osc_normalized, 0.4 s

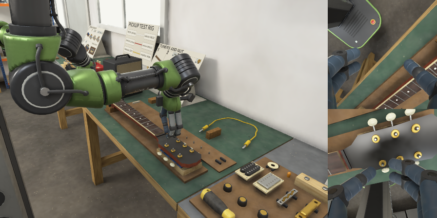R 391 -147 113, 1 0 -100, -10 -100 0, 18, tips 0 -18 146, 12 18 147, -12 17 147. L 222 187 150, 1 0 -100, 79 62 0, 65, tips 0 42 145, 12 -41 147, -12 -41 147. Base. Camera 13 -708 505, 49 77 -42, 85 -53 2

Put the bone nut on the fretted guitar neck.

[0.013, -0.001, 0.022, 0.007, 0.004, 0.154, 0.71, 0.000, 0.000, 0.000, 0.000, 0.000, 0.000, 0.000, 0.000, 0.000, 0.000, 0.000, 0.000, 0.000, 0.000, 0.000, -0.05, 0.000, 0.000, 0.000, 0.000, 0.000, 0.000, 0.000, 0.000, 0.000, 0.000, 0.000, 0.000]
